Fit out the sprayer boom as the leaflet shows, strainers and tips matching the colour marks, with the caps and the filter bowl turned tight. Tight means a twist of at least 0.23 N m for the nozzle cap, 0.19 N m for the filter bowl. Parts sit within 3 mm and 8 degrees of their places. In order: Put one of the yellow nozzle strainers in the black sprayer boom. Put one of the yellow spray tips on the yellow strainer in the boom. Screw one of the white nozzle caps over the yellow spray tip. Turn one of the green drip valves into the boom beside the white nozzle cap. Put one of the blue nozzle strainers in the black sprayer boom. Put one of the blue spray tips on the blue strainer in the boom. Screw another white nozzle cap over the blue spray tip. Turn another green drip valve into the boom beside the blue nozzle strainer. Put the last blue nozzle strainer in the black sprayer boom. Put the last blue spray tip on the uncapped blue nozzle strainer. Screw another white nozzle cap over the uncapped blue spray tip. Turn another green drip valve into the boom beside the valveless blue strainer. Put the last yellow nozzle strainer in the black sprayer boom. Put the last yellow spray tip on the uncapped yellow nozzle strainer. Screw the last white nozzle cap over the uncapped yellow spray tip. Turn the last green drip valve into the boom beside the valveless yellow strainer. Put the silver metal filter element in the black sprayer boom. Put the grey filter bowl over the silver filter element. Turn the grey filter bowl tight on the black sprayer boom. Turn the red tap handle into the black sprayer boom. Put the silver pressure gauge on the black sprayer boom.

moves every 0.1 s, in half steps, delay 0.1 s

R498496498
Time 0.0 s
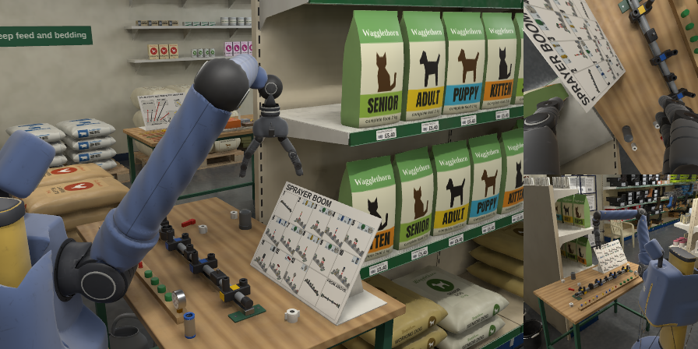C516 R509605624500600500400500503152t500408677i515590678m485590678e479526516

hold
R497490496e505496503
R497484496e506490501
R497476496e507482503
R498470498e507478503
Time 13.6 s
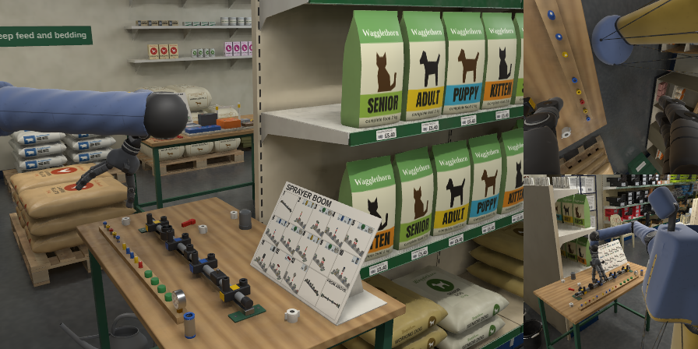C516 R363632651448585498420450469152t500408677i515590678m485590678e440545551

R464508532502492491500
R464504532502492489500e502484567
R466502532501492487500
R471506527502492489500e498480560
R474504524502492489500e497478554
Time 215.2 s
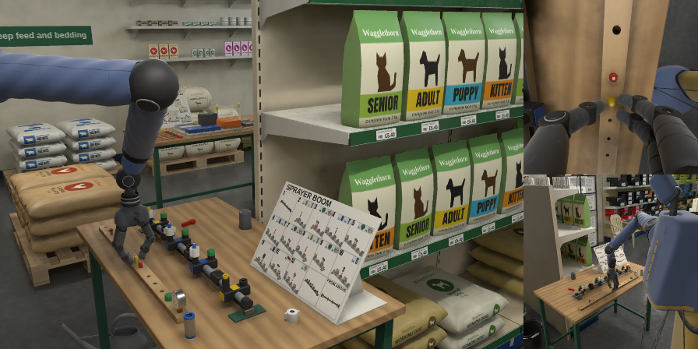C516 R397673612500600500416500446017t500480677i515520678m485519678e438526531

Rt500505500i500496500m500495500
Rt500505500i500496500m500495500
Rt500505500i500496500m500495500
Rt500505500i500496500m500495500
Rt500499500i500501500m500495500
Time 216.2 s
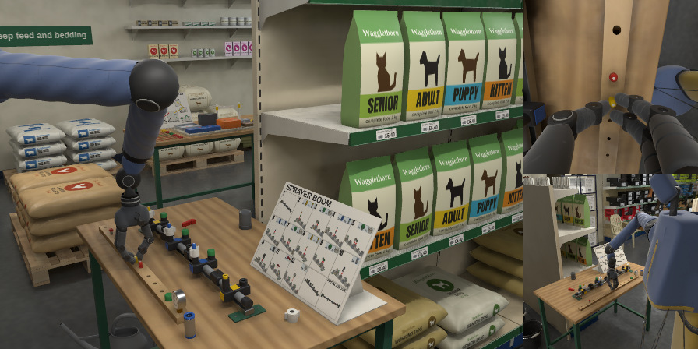C516 R397673612500600500416500446001t500489676i515516678m485509677e438526531

R498492498
R498484498
R498472498
R496460501
R496448501
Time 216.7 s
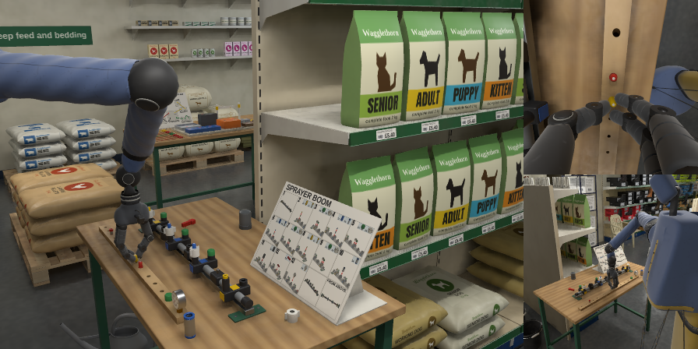C516 R397670612500600500416500446001t500489677i515516678m485509677e438525530

R498440498
R503430495
R511422492
R524424479
R540436465e477474429
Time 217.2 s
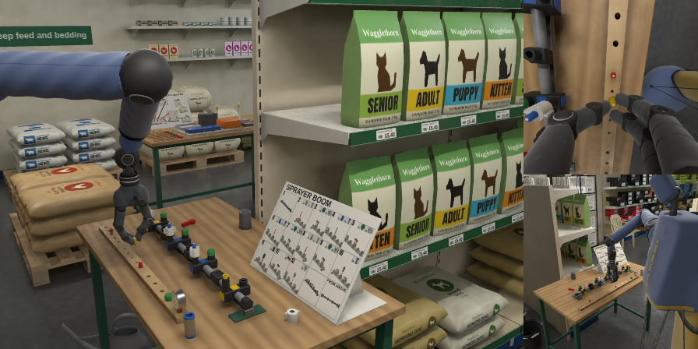C516 R398653611500600500416500446001t500489677i515516678m485509677e436520522

R556456454498500500500
R565478448498500502500
R570492444
R570498444498500500500e474480442
R570498444
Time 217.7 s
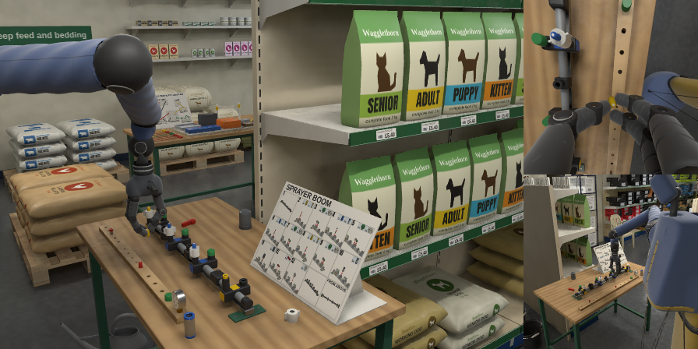C516 R415644598499600499416499446001t500489677i515516678m485509677e428511501

R572496444498500500500
R572494442e476482456
R570494444
R568496445500502500500i500495498
R568498443498500500500e484488473
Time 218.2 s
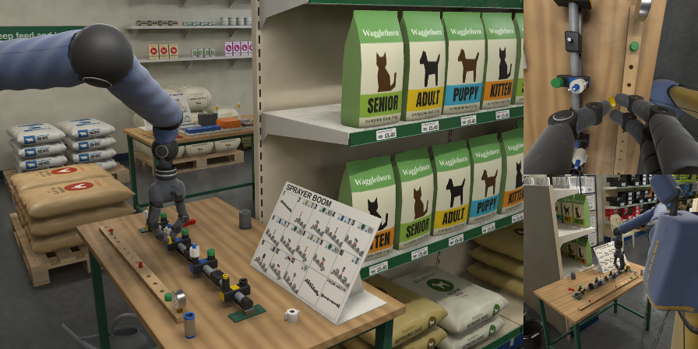C516 R435644583498600498416497446001t500489677i515516678m485509677e421506489

R570496443
R570496444500500500500
R570498443e491494486
R572498444498500500500
R568498445
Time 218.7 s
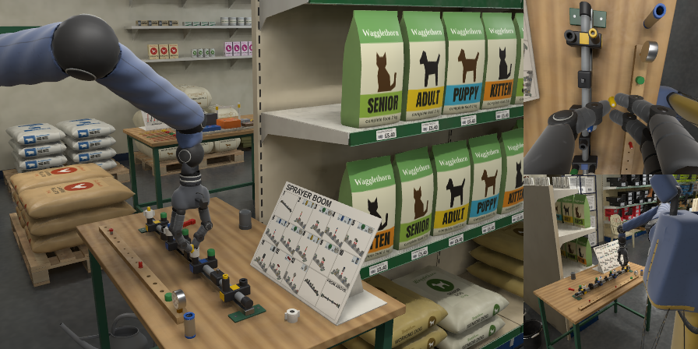C516 R454644568496600498416495446001t500489677i515515678m485509677e418503484

R565498448e498500498
R560496453
R553496458
R546498464498500500500
R537502472
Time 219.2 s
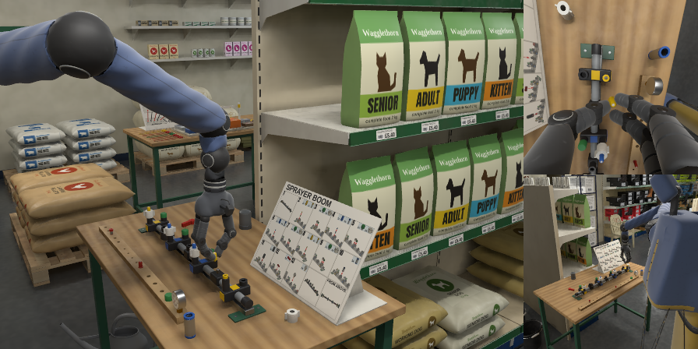C516 R470644556496600497416495446001t500489677i515515678m485509677e417502483

R525510483
R512518489e509516512
R503518495
R498512498
hold
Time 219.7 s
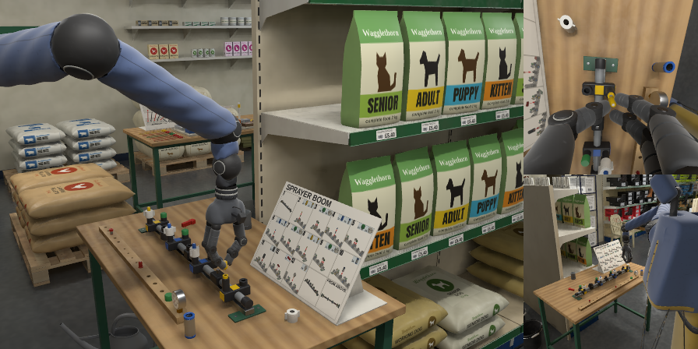C516 R476648551495600496416494446001t500489677i515515678m485509677e418503485

R496500501
R498498500
hold
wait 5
R496498503
R496502503
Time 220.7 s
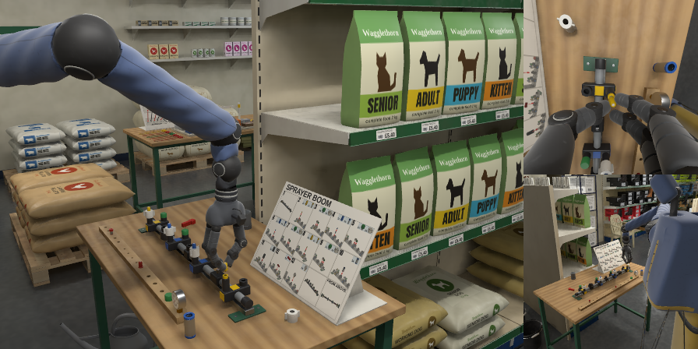C516 R476649551495600496416494446001t500489677i515515678m485509677e418503485

R495504503
R495506503
R496506501
R498506500
R498506498
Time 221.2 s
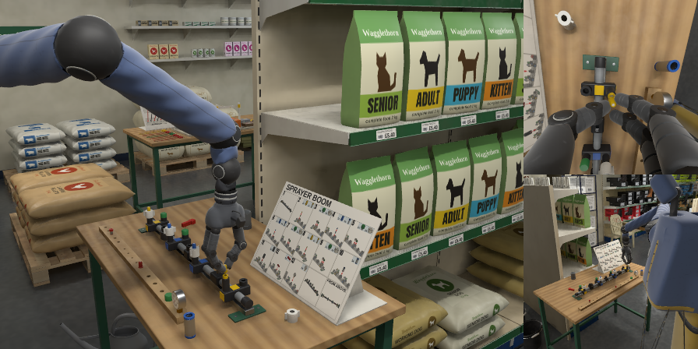C516 R475651552495600496416494446001t500489677i515515678m485509677e419504486

R498508498
R498506498
R496502501
hold
R498498500
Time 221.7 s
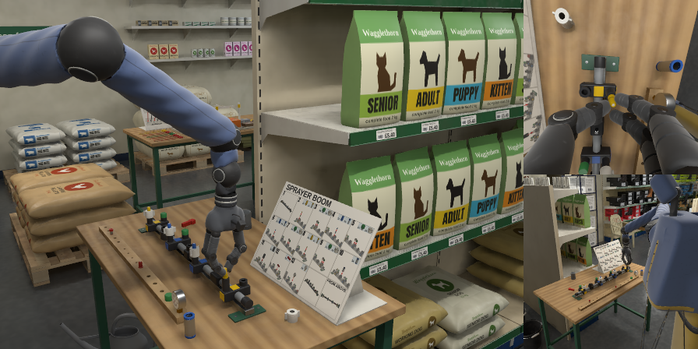C516 R475653552495600496416494446001t500489677i515515678m485509677e420504487

hold
hold
hold
Rt500502500i500496499
Rt500501500i500499500
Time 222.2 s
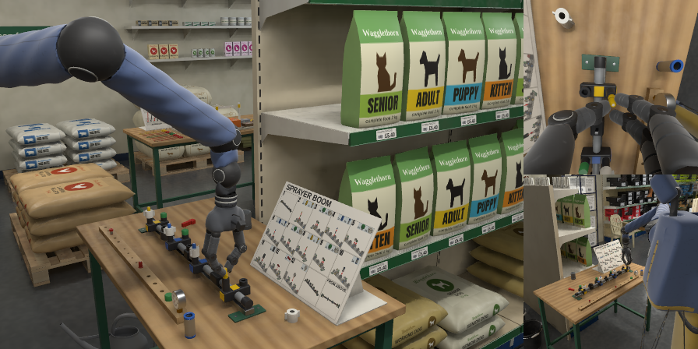C516 R475653552495600496416494446001t500489677i515515678m485509677e420504487

Rt500499500i500501500m500501500
Rt500498500i500502500m500503500
Rt500496499i500503499m500504500
Rt500496499i500504499m500505500
Rt500487500i500511500m500513501
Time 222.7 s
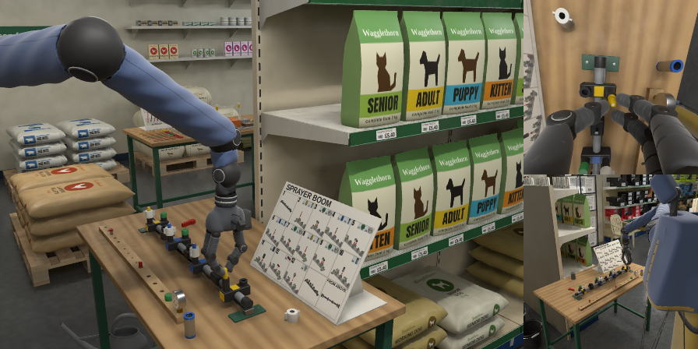C516 R475653552495600496416494446006t500486677i515518678m485512677e420504487

Rt500487500m500514501
Ri500506500
Ri500501500
hold
hold
R496488499t500496500i500504500m500505500
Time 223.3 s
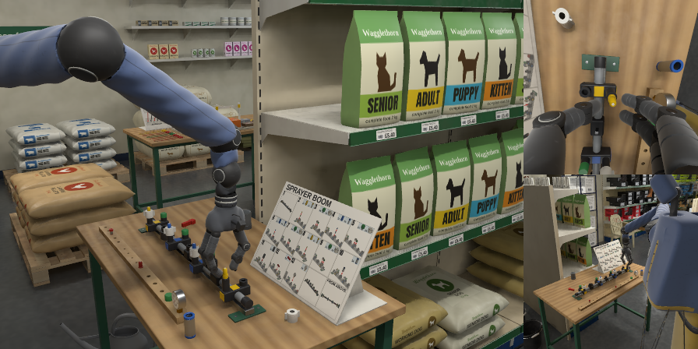C516 R475653552495600496416494446032t500472676i515527678m485526678e420504487

R496480499502498498500t500494500i500506500m500506500
R498468498503494495500i500505500
R500460498505490495500e488494482
R507456496505484495500
R517464492503478495500
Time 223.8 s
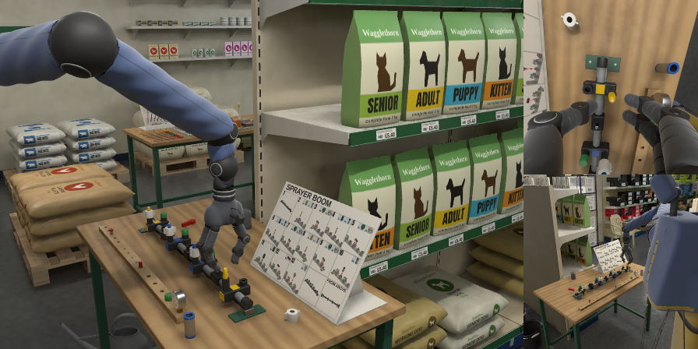C516 R476647552498600498418497442043t500467676i515532678m485532678e417502483

R528482486502472498500
R539500484502468500500
R545510482500466500500e519508525
R545512482500466500500
R545510482500464498500
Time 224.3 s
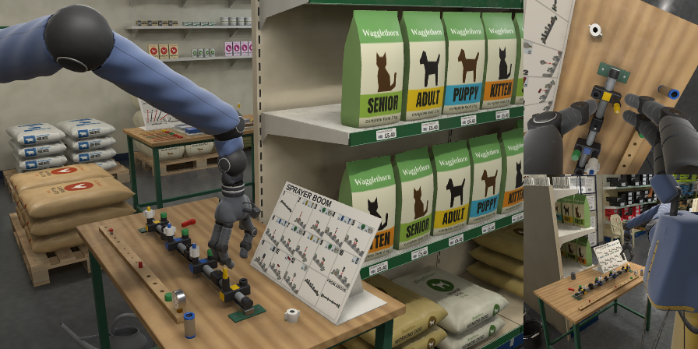C516 R484644548500600500436500423043t500466676i515532678m485532678e417500483

R543510479500464498500
R543508481500466498500
R543510481500466500500e521516534
R547510480500466498500
R547510480500466498500
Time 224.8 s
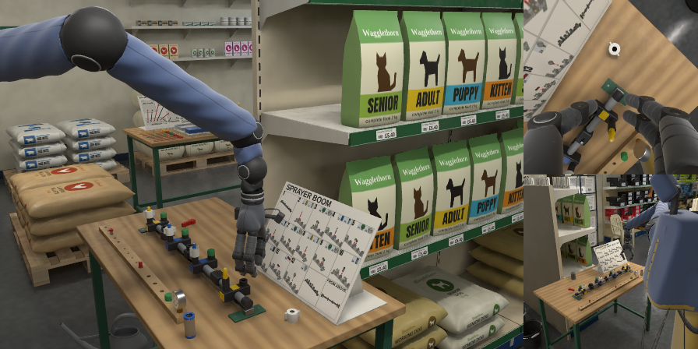C516 R497648543499600500464500407043t500466676i515532678m485532678e421500490

R545510480500466498500
R545512480500466498500
R545512480500464500500
R545512480500466500500
R541514481500468498500e523532542
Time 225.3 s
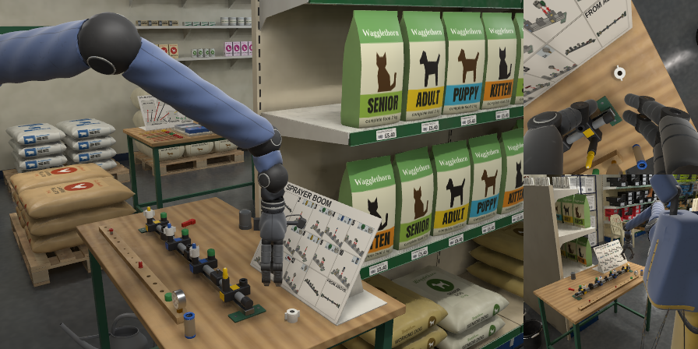C516 R511652537499600500500500400043t500466676i515532678m485532678e427503501

R537518482500468498500
R534526487502472498500
R528536488500476498500
R515540495500484498500
R504540497500492498500
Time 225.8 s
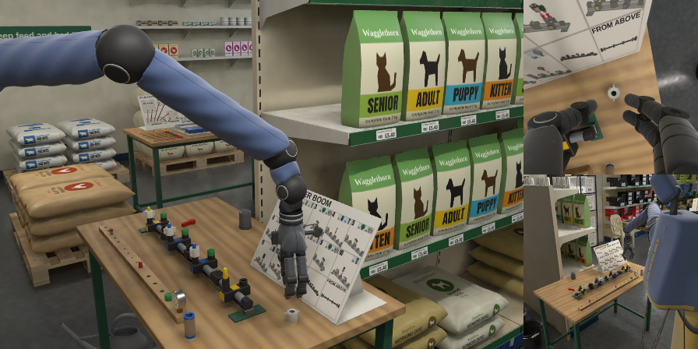C516 R520659533499600500524500403043t500466676i515532678m485532678e431508508

R498534498
R495528497500498498500
R496518499
R496512499
hold
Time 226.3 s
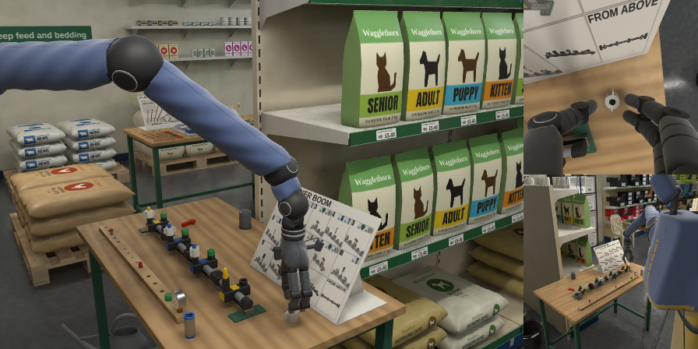C516 R521669533500600500528500404043t500466676i515532678m485532678e433512513

hold
hold
hold
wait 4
R497500496
R495506497
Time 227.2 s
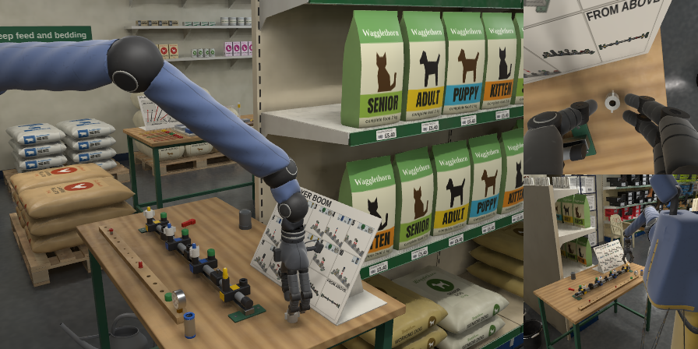C516 R521669533500600500528500404043t500466676i515532678m485532678e433513513

R496512499
R496518499
R496520499
R496520499
R498514498
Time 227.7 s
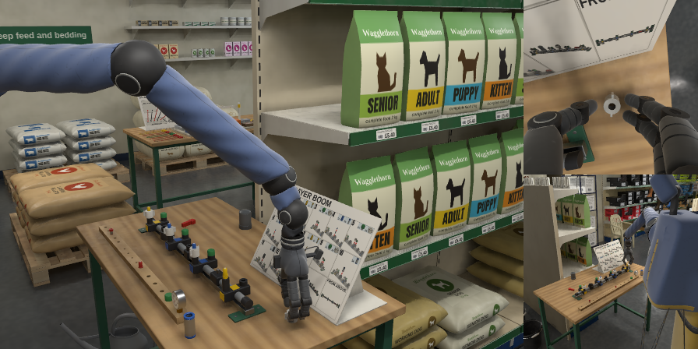C516 R521674533500600500528500404043t500466676i515532678m485532678e434515515

R498508498
R498502498
R496498499
hold
hold
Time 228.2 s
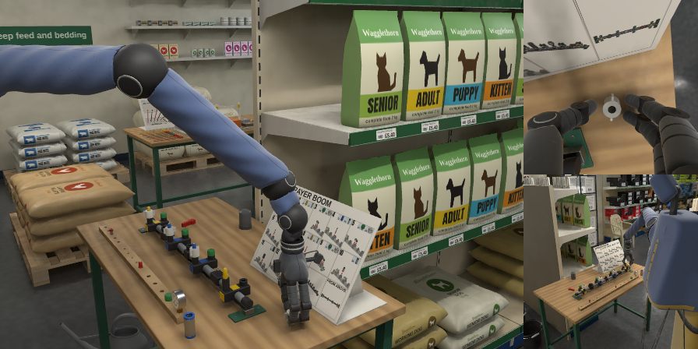C516 R521677532500600500528500404043t500466676i515532678m485532678e434516517

Rt500504500i500496500m500496500
Rt500505500i500495500m500495500
Ri500495500m500495500
Rt500505500i500495500m500495500
Rt500504500i500495500m500495500
Rt500504500i500495500m500495500
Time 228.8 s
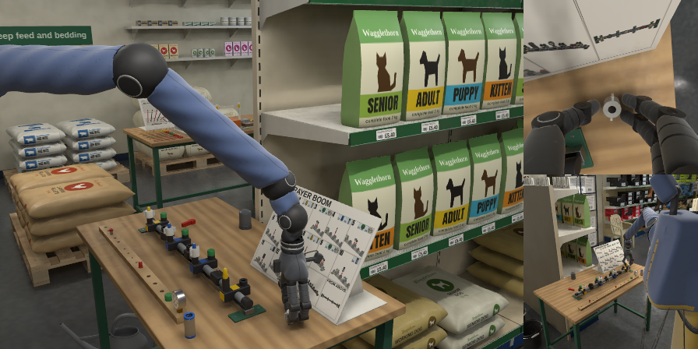C516 R521677532500600500528500404033t500472676i515527678m485527678e434516517

Rt500504500i500495500m500495500
Rt500504500i500495500m500495500
Rt500504500i500495500m500495500
Rt500499500i500498500m500499500
Rt500504499i500497499m500497499
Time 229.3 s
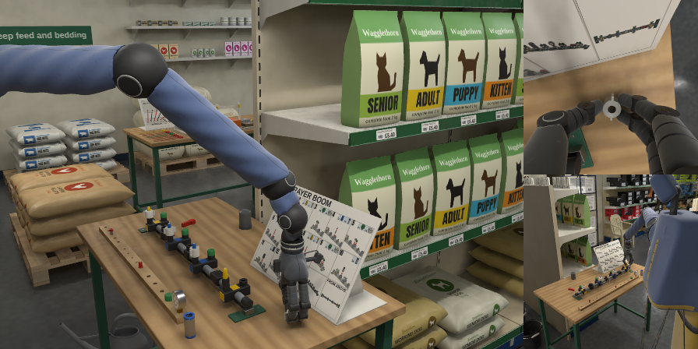C516 R521677532500600500528500404022t500476677i515520679m485520679e434516517

Rt500509497i500494498m500494498
Rt500513496i500492497m500491497
hold
Rt500512496i500490497m500490497
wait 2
R498490498
R498482500
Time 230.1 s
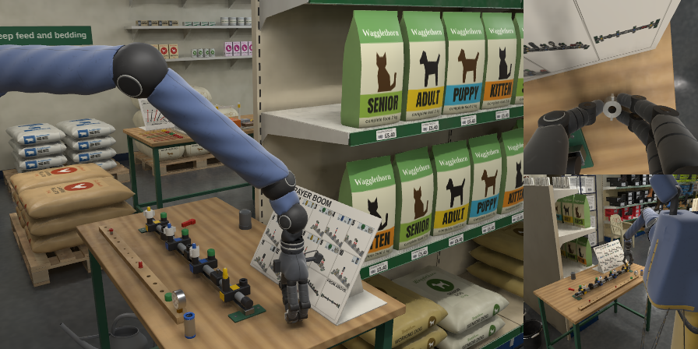C516 R521677532500600500528500404019t500478676i515519678m485520678e434516517

R498472498
R496462499e499504494
R496450499
R496440501
R495428497
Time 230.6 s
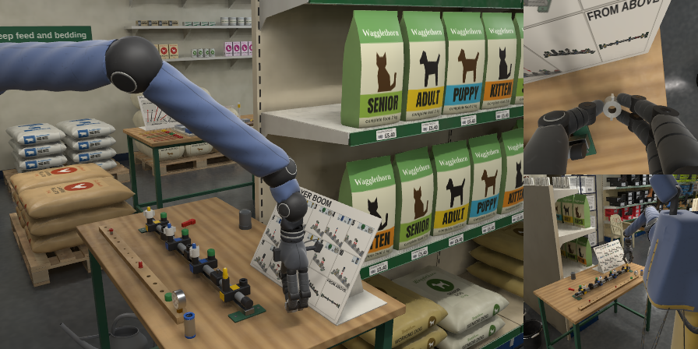C516 R521666532501600500528500404019t500478676i515519678m485520678e432511510

R494418501
R496412501
R490414502
R475420509
R457430517e484476473
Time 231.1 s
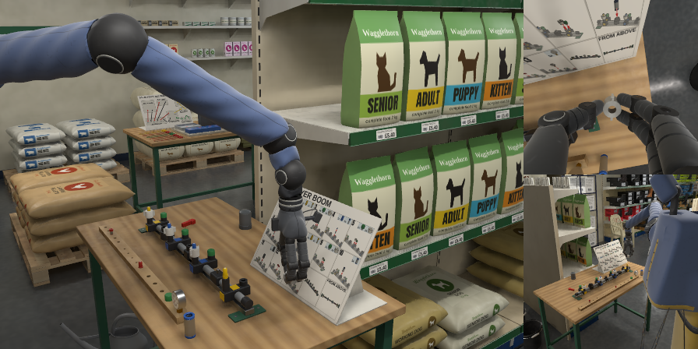C516 R520646533501600500528500404019t500478676i515519678m485520678e428502503

R437450523
R425472530
R416488530
R415496532e485494477
R414500530
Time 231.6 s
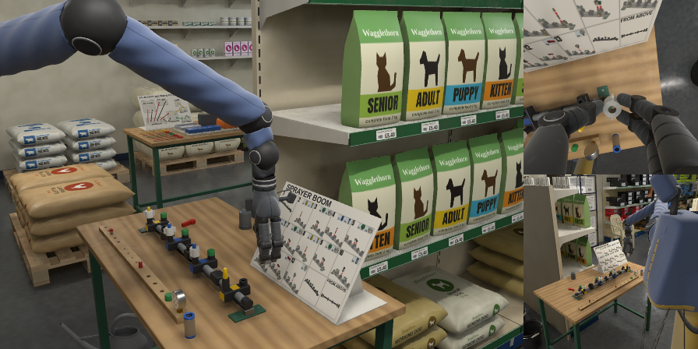C516 R502637540501600500528499404019t500478676i515519678m485520678e421492492

R416500530
R418498529e489496486
R420500529
R435514522
R452530516
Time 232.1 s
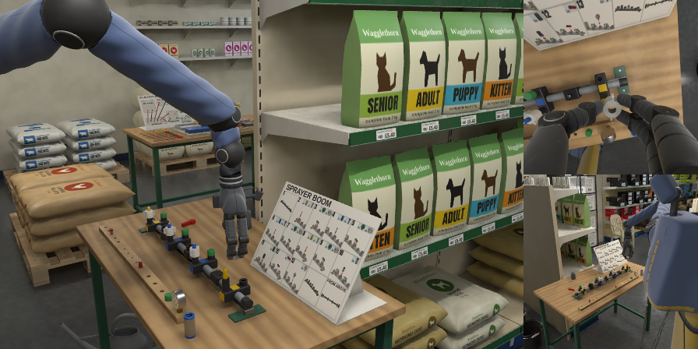C516 R481638548501600500528499404019t500478676i515519678m485520678e415489485

R474542512e517526515
R489544506
R496538501
R498530498
R498518500
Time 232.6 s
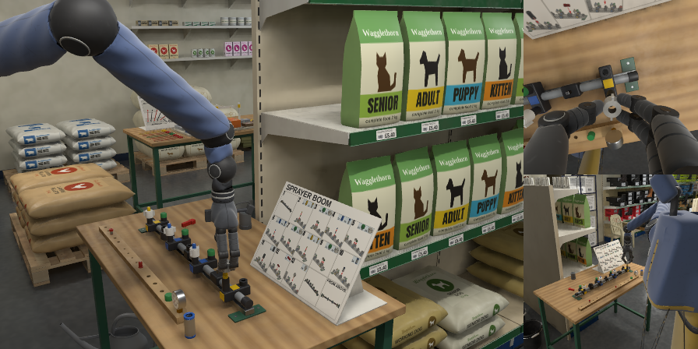C516 R476649550500600500528500404019t500478676i515519678m485520678e417492487

R496512501
hold
hold
hold
R498498500
R496502501
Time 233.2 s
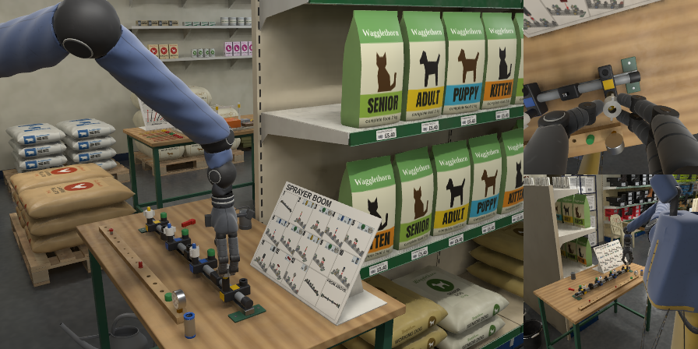C516 R476652550500600500528500404019t500478676i515519678m485520678e419493488

R496506501
R496508503
R498510502
R498510500
R498510498e508518507
